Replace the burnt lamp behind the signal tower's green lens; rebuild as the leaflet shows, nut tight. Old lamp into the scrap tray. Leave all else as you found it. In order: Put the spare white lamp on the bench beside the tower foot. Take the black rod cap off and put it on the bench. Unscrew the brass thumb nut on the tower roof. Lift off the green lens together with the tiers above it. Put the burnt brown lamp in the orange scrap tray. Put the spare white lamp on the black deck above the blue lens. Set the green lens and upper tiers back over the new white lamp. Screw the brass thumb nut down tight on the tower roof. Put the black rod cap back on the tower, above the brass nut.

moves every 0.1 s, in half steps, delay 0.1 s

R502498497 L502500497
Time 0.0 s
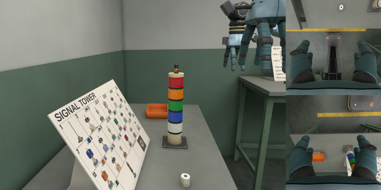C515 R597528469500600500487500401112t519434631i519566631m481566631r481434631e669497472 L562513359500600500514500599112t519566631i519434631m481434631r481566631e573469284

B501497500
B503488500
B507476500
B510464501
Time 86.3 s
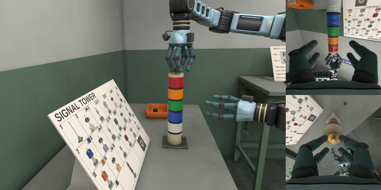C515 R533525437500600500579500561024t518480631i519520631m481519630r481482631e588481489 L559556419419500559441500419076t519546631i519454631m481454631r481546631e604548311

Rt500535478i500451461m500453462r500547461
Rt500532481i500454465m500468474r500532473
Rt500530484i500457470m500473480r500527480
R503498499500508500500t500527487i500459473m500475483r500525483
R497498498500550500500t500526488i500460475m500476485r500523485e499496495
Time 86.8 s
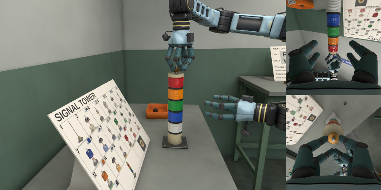C515 R533525437500600500579500561020t519482629i519519630m481505625r481496625e588481489 L559556419419500559441500419076t519546631i519454631m481454631r481546631e604548311

R490498494500596500500t500525488i500461476m500477485r500522485
R482498494499632502500t500524489i500463478m500479486r500521486e491488481
R480498498499648502500t500523490i500465481m500481488r500519488e491488481
R479498504501650503500t500522491i500467482m500482489r500518489
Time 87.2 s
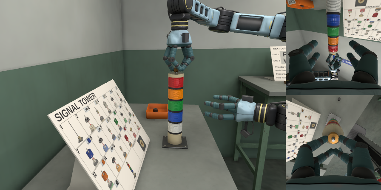C515 R531525436501600500599500511021t518482630i519518630m481505626r481495626e587479487 L559556419419500559441500419076t519546631i519454631m481454631r481546631e604548311

R482498508500652500500t500521491i500468483m500483490r500517490
R483498513500650500500t500520492i500469484m500484491r500516491
R485498517500652500500i500470485m500485492r500515492e499494495
R491498520500650500500t501519493i500471486m500486493r500514492e499488497
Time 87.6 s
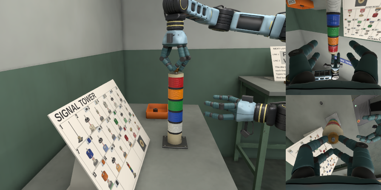C515 R527525437500600500571500429021t518481630i519518630m481505626r481495626e586479485 L559556419419500559441500419076t519546631i519454631m481454631r481546631e604549311

R494498522502650501500t501518493m500487493
R500498523502650501500i500473487m500488493r500513493
R506500525500652500500t500516494i500474488m500489494r500511494e508496514
R512500523500652500500t500516495i500475489m500490495r500510495e511490516
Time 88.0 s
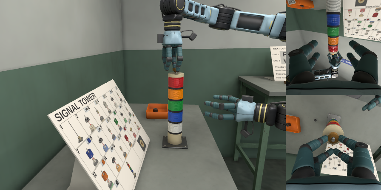C515 R525525441500600500490500401021t519481630i519519631m481506626r481495626e587477487 L559556419419500559441500419076t519546631i519454631m481454631r481546631e604548311

R516498521500650500500t500515495i500476489m500491495r500509495
R520498517500650500500i500476490m500491496
R522500513500650500500t500514496i500478491m500493497r500508497
R525500508500650500500t500512496i500480492m500495497r500506497e513490517
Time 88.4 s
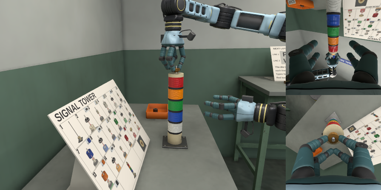C515 R528525445500600500416500446022t518481630i519519631m481506627r481495626e590476490 L559556419419500559441500419076t519546631i519454631m481454631r481546631e604548311

R526500504500650500500t500511497i500481493m500496498r500504498e512488514
R527500497500652500500t500509497i500484494m500499499r500502499e512486512
R526500492500652500500t500508498i500486495m500501500r500499500e511488509
R523500488500652500500t500507498i500488496m500502501r500498501e506484501
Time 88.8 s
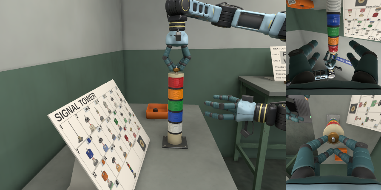C515 R532525445500600500405500531022t518481630i519519631m481507627r481494627e592474493 L559556419419500559441500419076t519546631i519454631m481454631r481546631e604548311

R519500483498650499500e504484498
R515500479500650500500i500487496e501482491
R511500477500650500500i500486495m500498499r500501499e498484487
R507500476500650500500t501508498r500502499e494484483
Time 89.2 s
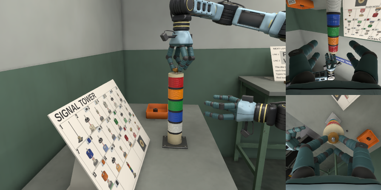C515 R534525442500600500464500593023t518481631i519520631m481509628r481492628e593470492 L559556419419500559441500419076t519546631i519454631m481454631r481546631e604548311

R502500478500646500500e494486483
R498500483500616500500e493490484
R498500487500576500500t500507498i500489497e494494487
R500500496500526500500t500502499i500496499m500499500r500501500e499498495
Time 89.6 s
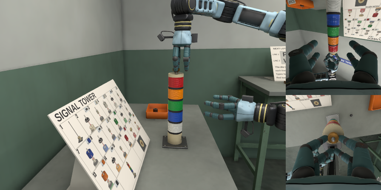C515 R534525439500600500541500591023t519481631i519519631m481508627r481493627e592468489 L559556419419500559441500419076t519546631i519454631m481454631r481546631e604548311

R503500502500484500500t500499500i500501500m500501500r500499500
R506500510500432500500t500497500i500503500m500503500r500496500
R506500517500390500500t500495500i500505500m500506500r500494500
R503498523500362500500e504516516
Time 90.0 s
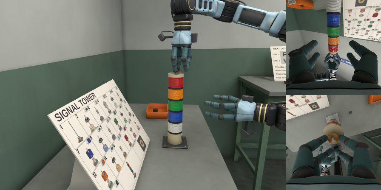C515 R535525439500600500528500596027t519478631i519522631m481509627r481491627e592470491 L559556419419500559441500419076t519546631i519454631m481454631r481546631e604548311

R499498525500352500500t500499500i500502500m500507501r500492501e504514514
R494498522500350500500m500508503r500491503e499516509
R491500520500348500500t500501500m500509503r500491503e497518505
R485500514500348500500m500508503r500492503e494516499
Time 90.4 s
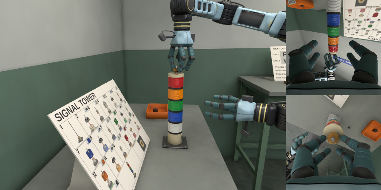C515 R534525444500600500445500584032t519476631i519525631m481517629r481483629e593472493 L559556420419500559441500419076t519546631i519454631m481454631r481546631e604548311

R481500512500348500500t500499500e491516495
R480498507500348500500e487512487
R478498501500348500500m500502500r500498500
R480498495500348500500
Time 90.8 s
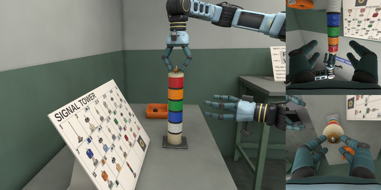C515 R531525446500600500400500509033t519475631i519525631m481523631r481477631e591474492 L559556420419500559441500419076t519546631i519454631m481454631r481546631e604548311

R480500491500350500500m500501500
R483500485502348501500e485508477
R485500482499348502500e485506477
R490498478499348502500e487504479
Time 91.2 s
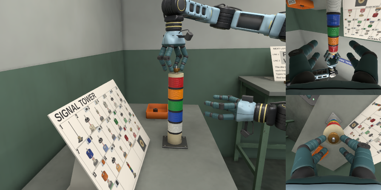C515 R527525444501600500431500428033t519475631i519525631m481524631r481476631e588476488 L559556420419500559441500419076t519546631i519454631m481454631r481546631e604549311

R495498476499350502500e486506480
R501498475502350501500e488508481
R505500475502348501500e490508485
R510500478500348500500e495508492
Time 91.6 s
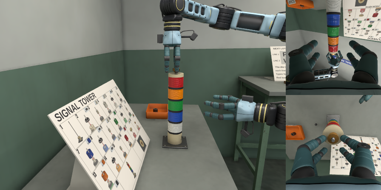C515 R526525440500600500513500401033t519475631i519525631m481524631r481476631e587478486 L559556419419500559441500419076t519546631i519454631m481454631r481546631e604548311

R514498480500348500500e496508495
R519498483500350500500e501508503
R524498486500350500500e501508505
R526500492500348500500e506508513
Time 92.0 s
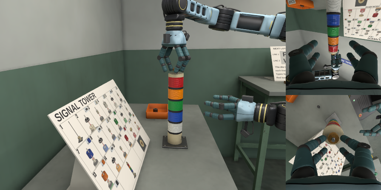C515 R528525437500600500585500448033t519475631i519525631m481524631r481476631e586479486 L559556419419500559441500419076t519546631i519454631m481454631r481546631e604548311

R527500497500348500500t500504500i500495500m500495500r500504500e507510516
R526500504500348500500e507506516
R524498507500358500500t500504500i500495500r500504500e507506516
R517498507500398500500t499500500i500499500m500499500r500501500
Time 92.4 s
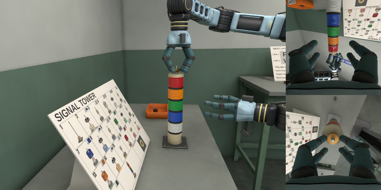C515 R532525436500600500594500534027t519478631i519521631m481521631r481479631e588480489 L559556419419500559441500419076t519546631i519454631m481454631r481546631e604548311

Rt500512496i500481493m500482493r500518493
Rt500528486i500460475m500461476r500539476
Rt500539474i500449454m500451456r500549456
R503498499500500500500t500535478i500452459m500466470r500534470
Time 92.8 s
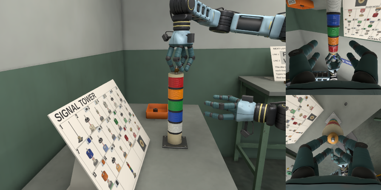C515 R533525437500600500577500564021t519481630i519518630m481505625r481495625e588480490 L559556419419500559441500419076t519546631i519454631m481454631r481546631e604548311

Rt500533482i500454465m500469476r500530477
R503498499500508500500t500529485i500457469m500473480r500527481
R496498495500550500500t500528486i500458472m500474482r500526483
R489498491500598500500t500527487i500460474m500476483r500524484
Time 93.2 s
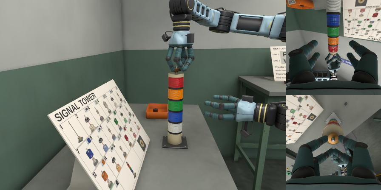C515 R533525437500600500579500562020t519481629i519518630m481504625r481495625e588480489 L559556419419500559441500419076t519546631i519454631m481454631r481546631e604548311

R483498493500634500500t500526488i500462476m500478485r500522485e491492481
R479498497499648502500t500524490i500463479m500479487r500521487e491488481
R478498501501650503500t500523490i500465480m500481488r500519488e495488485
R480498507502652501500t500522491i500466481m500482489r500518489e495490485
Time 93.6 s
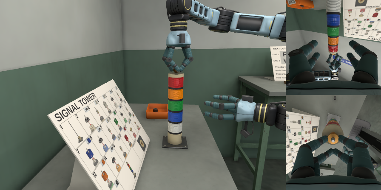C515 R530525436500600500600500491021t518481630i519518631m481505626r481495626e587479486 L559556419419500559441500419076t519546631i519454631m481454631r481546631e604548311

R481498512500652500500t500521492i500467483m500483490r500517491
R484498516500652500500t500520492i500468484m500484491r500515491
R489498519500650500500i500469484m500485491
R494498522502650501500t500518493i500471486m500487493r500513493e504494505
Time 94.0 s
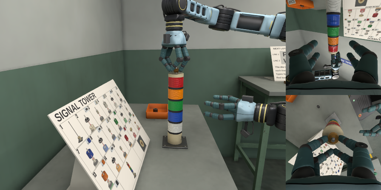C515 R526525438500600500555500417021t518481630i519518631m481505626r481495626e586478485 L559556419419500559441500419076t519546631i519454631m481454631r481546631e604548311

R500498523502652501500t500516494i500473487m500489494r500511494e507490509
R505498524502652501500i500474488m500490495r500510495e509488512
R509498524500652500500t500515495i500475489m500491495r500509496e511492516
R515498523500652500500t500514495i500476489r500508496e512494519
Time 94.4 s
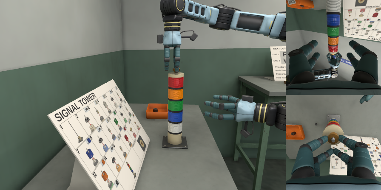C515 R526525442500600500469500405021t518481630i519519631m481506626r481494626e588477488 L559556419419500559441500419076t519546631i519454631m481454631r481546631e604548311

R519498518500652500500i500477490m500492496e512492519
R521498515500652500500t501513496i500478491m500493497r500507497e516492521
R524498510500650500500r500506497e513490517
R527498505500650500500i500479491m500494497e512490514
